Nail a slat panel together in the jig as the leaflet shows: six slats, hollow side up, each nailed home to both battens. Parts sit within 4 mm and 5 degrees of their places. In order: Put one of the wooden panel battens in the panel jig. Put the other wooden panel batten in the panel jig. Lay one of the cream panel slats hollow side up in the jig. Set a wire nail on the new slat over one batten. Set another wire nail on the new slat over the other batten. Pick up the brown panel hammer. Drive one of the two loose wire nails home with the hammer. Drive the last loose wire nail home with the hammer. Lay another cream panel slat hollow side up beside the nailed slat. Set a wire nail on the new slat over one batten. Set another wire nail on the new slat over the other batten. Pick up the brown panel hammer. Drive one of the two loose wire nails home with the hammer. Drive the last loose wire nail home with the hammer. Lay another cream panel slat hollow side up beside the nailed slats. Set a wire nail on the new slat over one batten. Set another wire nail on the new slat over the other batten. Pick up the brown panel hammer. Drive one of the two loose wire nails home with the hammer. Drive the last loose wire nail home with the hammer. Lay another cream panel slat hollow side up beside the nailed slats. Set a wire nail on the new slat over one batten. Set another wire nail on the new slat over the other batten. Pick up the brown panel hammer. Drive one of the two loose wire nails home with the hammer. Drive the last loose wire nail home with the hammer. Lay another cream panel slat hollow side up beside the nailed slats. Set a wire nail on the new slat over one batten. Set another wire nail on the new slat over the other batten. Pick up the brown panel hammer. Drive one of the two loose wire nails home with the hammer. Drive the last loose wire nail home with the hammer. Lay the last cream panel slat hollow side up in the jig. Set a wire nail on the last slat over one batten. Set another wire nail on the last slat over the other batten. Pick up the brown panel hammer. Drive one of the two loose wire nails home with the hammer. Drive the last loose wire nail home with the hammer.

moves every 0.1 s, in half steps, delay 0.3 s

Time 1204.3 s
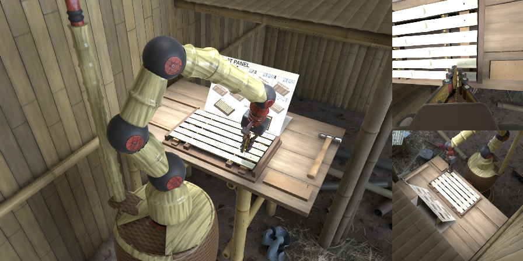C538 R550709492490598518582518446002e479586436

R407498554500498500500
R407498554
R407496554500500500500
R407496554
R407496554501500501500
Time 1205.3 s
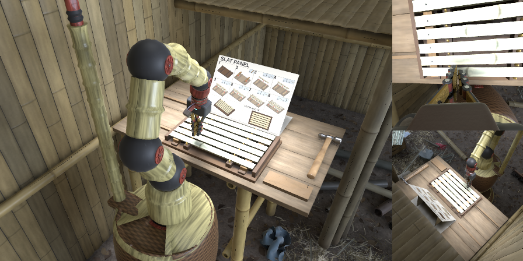C538 R500709521495599516583513445002e471585428

R449510530
R475518516
R492514503
hold
hold
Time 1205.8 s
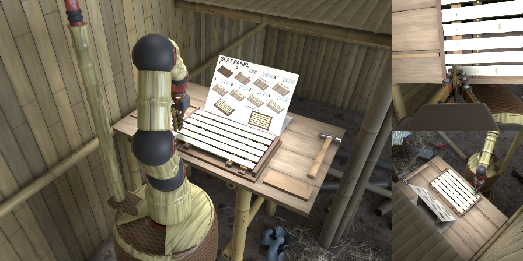C538 R478711533496599515583511445002e474584435

Re499526492
hold
hold
hold
R501498499
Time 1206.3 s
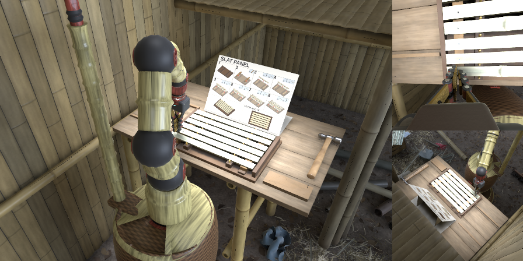C538 R478712534496599515583512445002e474586436

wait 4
R501496496
R504498496
hold
hold
R500496497
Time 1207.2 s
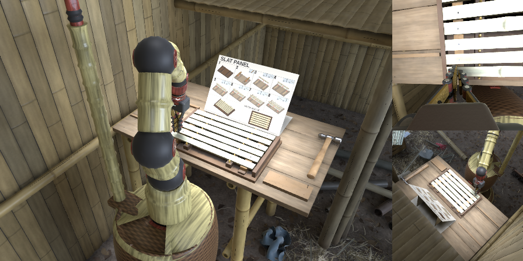C538 R478712534496599515583512445002e474586436

hold
R500500497
R499508499500500503500
R499512499
R500512497
R501508496
hold
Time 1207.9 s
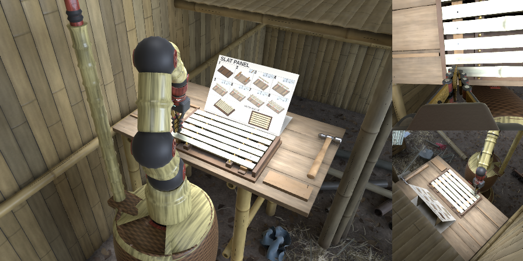C538 R478713534495599515583513445002e474586437

hold
hold
hold
hold
hold
hold
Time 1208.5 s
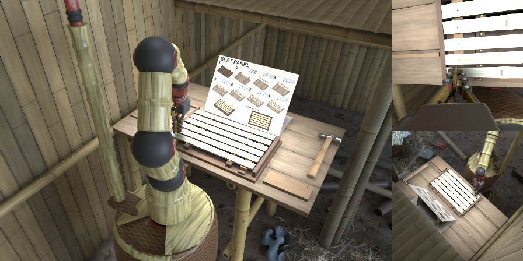C538 R478715534494599515583513445002e474587438

R500508494503500505500
R500508494506500511500
R500510494508500512500
R500512494509500514500
R498512493508500512500
R498512493506500511500
hold
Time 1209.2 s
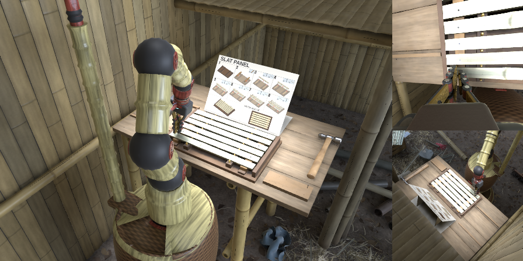C538 R478715534487597520581522446002e474587436

Re500518500
hold
hold
hold
hold
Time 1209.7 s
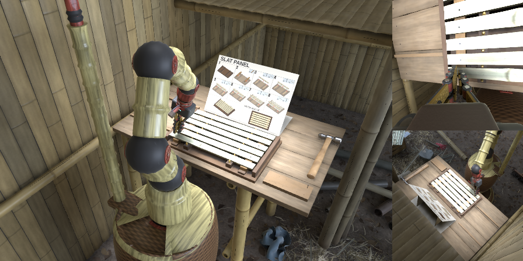C538 R479715533482595524580529447002e474588434

hold
R497514495502500507500
R497516495506500511500
R498516493508500515500
R497518495511500515500
R497520495509500514500
R496520496506500511500
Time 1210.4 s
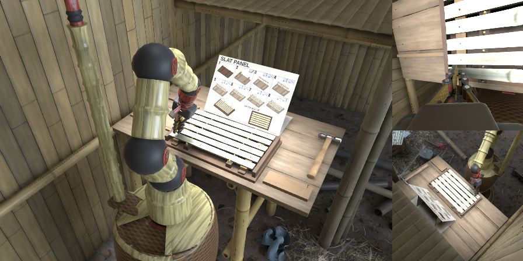C538 R479715533478594526579533448003e473589433

R496520496502500507500
hold
hold
hold
hold
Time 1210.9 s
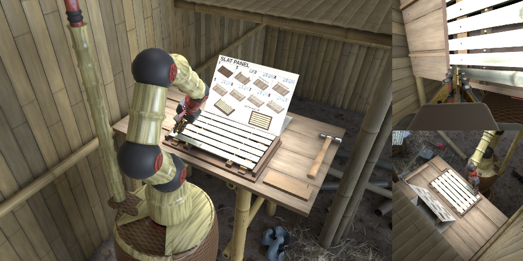C538 R479715533468589533574545451003e473592432

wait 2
R496520496502500504500
R496522496505500510500
R496522496508500512500
R496524496508500512500
R494524495508500512500
R493524496505500510500
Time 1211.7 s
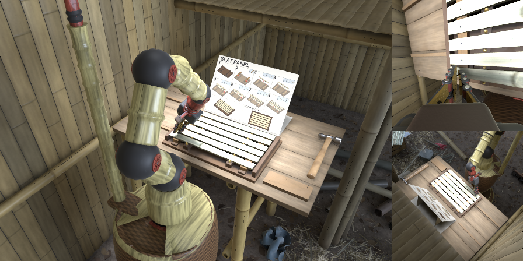C538 R479715533465587535573549452003e473593432

R493524496502500504500
R491524498499498501500
hold
hold
hold
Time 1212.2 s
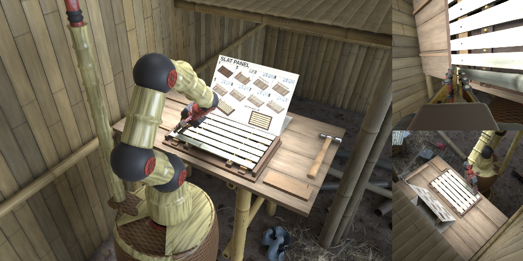C538 R480716532457580541567559456003e473595432

hold
hold
R491526498
R491528498
hold
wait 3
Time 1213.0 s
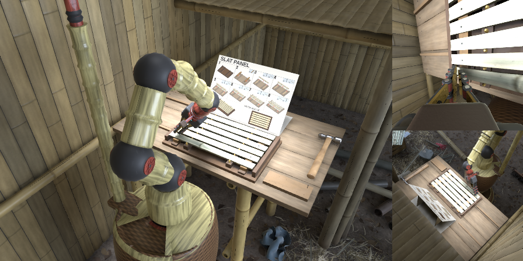C538 R480716532456580541567560456003e473595432

hold
hold
hold
R490532499
R489536498
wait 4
